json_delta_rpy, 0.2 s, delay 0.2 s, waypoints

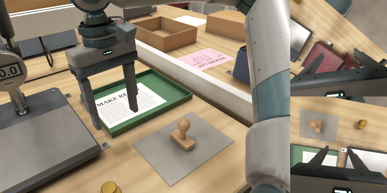R 354 -484 97, -9 7 -99, 70 72 -1, 84. L 678 -80 245, 0 0 -100, 0 100 0, 128. Camera 213 -121 409, 16 -81 -57, -98 -17 -3

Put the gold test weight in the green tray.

{"right": {"position": {"x": -18.5, "y": 108.5, "z": 0.0}, "rotation": {"roll": 0.1, "pitch": -0.5, "yaw": 0.0}, "grip": 0.62}, "left": {"position": {"x": 0.1, "y": 0.5, "z": 0.1}, "rotation": {"roll": -0.1, "pitch": -0.1, "yaw": 0.0}}}
